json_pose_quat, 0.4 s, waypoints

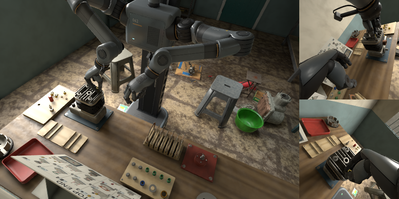R 506 -73 197, -5 20 -98, 28 -94 -21, 4, tips 15 36 123, 24 53 124, 6 60 126, -14 43 56. L 505 145 243, 0 0 -100, -83 56 0, 47, tips 17 -15 124, 26 -78 125, 6 -78 125, -13 -40 66. Base. Camera 1014 400 832, -65 -24 -72, -43 90 9
{"right": {"position": [0.506, -0.073, 0.197], "rotation": [0.104, -0.984, -0.142, 0.010], "gripper": 0.004, "thumb": [0.015, 0.036, 0.123], "index": [0.024, 0.053, 0.124], "middle": [0.006, 0.060, 0.126], "ring": [-0.014, 0.043, 0.056]}, "left": {"position": [0.505, 0.145, 0.243], "rotation": [0.001, 0.466, -0.885, 0.000], "gripper": 0.047, "thumb": [0.017, -0.015, 0.124], "index": [0.026, -0.078, 0.125], "middle": [0.006, -0.078, 0.125], "ring": [-0.013, -0.040, 0.066]}, "base": [0.000, 0.000, 0.000]}

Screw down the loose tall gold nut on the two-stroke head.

{"right": {"position": [0.504, -0.074, 0.196], "rotation": [0.100, -0.987, 0.124, -0.011], "gripper": 0.000, "thumb": [0.019, 0.055, 0.116], "index": [0.023, 0.046, 0.121], "middle": [0.006, 0.048, 0.120], "ring": [-0.013, 0.043, 0.056]}, "left": {"position": [0.505, 0.144, 0.243], "thumb": [0.016, -0.015, 0.124], "index": [0.026, -0.079, 0.125], "middle": [0.006, -0.079, 0.125]}}
